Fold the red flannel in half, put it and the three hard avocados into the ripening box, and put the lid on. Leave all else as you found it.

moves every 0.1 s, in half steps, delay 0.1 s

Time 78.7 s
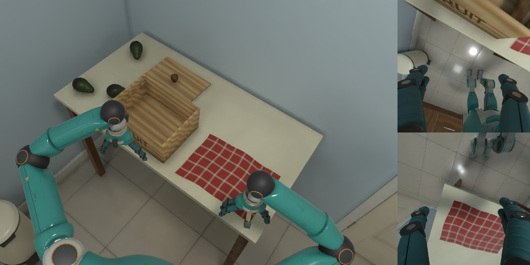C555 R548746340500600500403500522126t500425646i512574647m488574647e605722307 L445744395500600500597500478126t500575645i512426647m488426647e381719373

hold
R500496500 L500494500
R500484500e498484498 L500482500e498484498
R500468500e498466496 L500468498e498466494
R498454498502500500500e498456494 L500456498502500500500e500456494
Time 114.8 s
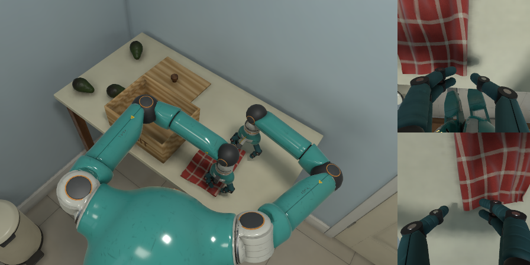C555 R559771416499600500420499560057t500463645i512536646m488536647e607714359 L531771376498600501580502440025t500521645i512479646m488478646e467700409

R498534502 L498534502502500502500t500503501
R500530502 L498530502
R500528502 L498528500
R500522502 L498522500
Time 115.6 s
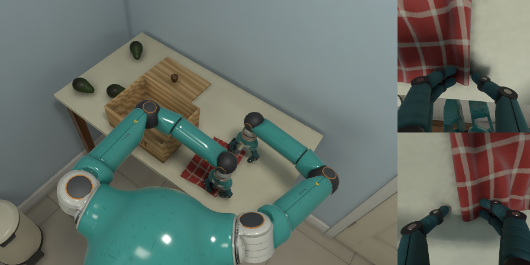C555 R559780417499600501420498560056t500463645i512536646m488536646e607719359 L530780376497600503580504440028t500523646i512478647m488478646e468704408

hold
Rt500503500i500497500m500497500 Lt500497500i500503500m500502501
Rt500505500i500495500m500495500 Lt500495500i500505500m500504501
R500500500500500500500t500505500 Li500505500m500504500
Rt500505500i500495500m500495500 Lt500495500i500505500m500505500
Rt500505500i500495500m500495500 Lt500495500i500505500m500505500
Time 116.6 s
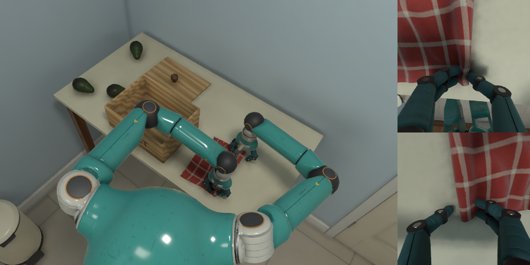C555 R558780417499600501420498560037t500474646i512527647m488529647e607719358 L530780376496600503580505440012t500513646i512487647m488481647e468704408

Rt500505500i500495500m500495500 Lt500495500i500507499
R500502500t500505500i500495500m500495500 Lt500495500i500502499
Rt500505500i500495500m500495500 L500506498t500495500
Rt500505500i500495500m500495500 Lt500495500
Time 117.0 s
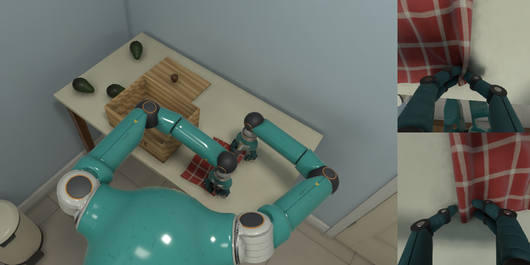C555 R558780417499600501420498560027t500480646i512521647m488525647e607719359 L530780376496600503580505440006t500507646i512488647m488481647e468704408

Rt500505500i500495500m500495500 Lt500494500
Rt500505500i500495500m500495500 Lt500498499i500502499m500501500
Rt500505500i500495500m500495500 Lt500496497i500505498m500505499
Rt500505500i500495500m500494500 Lt500493496i500508498m500507499
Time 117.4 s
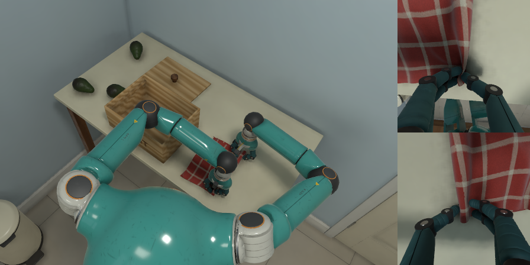C555 R558780417499600501420498560017t500485646i512516647m488522647e607719359 L530780376496600503580505440001t500503645i512489646m488482646e467704408

R502502498t500505500i500495500
Rt500505500i500495500m500493499 Lm500506499
Rt500505500i500495500m500493499
Rt500505500i500494500m500493499
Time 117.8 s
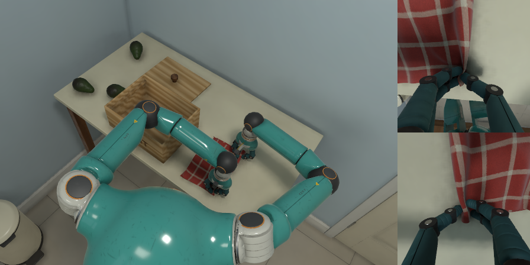C555 R558779417498600501420498560007t500491646i512511647m488519647e607719358 L530780376496600503580505440000t500502645i512489647m488486646e467704408

Rt500505500i500494500
Rt500505500i500494500m500494500
Rt500506499i500493499m500495500
Rt500505499i500497499m500495500
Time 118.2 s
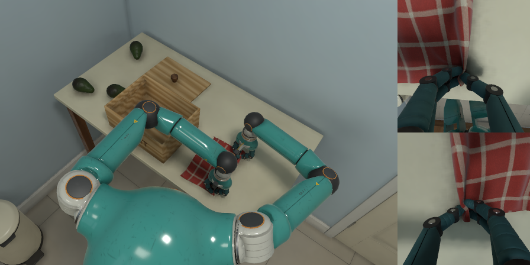C555 R558779417499600501420498560000t500494647i512508648m488512647e607719358 L530780376497600503580505440000t500502645i512489647m488486646e467704409

Rt500502499m500494500
Rm500494500
Rm500493499
Rm500493499
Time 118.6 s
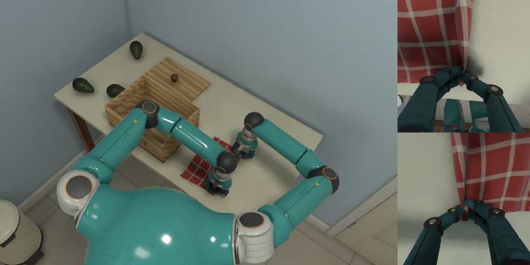C555 R558779417499600501420498560000t500494647i512509648m488508648e607719358 L530780376497600503580504440000t500502645i512489647m488486646e467704409

Rm500492499
Rt500505498i500495498m500496498
Rt500509496i500492497m500494497
Rt500511495i500491496m500492496
Rt500511495
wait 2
Rt500516492i500487494m500487494 Lt500489494i500512496m500507498
Rt500523487i500482491m500482491 Lt500482489i500517492m500513495
Ri500481491 Li500518492
Rm500482491 Lt500482489
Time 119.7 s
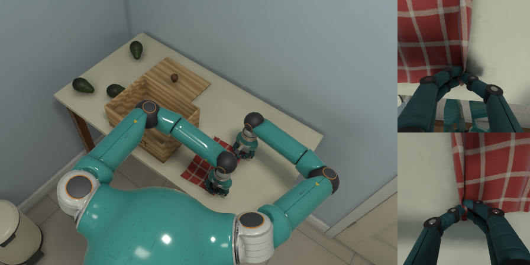C555 R558779417499600501420498560000t500495646i512507647m488508647e607719358 L530780376497600503580504440000t500502644i512490646m488488645e467705409

Rt500523487 Lm500512495
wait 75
R500498502500496502500 L500498500498496498500
R498492502502492502500 L498492500498492498500
R498486504502494500500 L496486502498494498500
R496482506 L494482504
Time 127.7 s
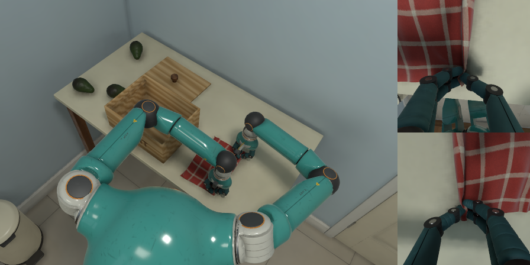C555 R558778417498600502418497557000t500495646i512507647m488507647e607718358 L530779376498600502582503443000t500502644i512490646m488488645e466704409

R494480506 L492480505
R494480506498500500500 L493478508498500500500
R494476506 L494476506
R491474507 L494474506
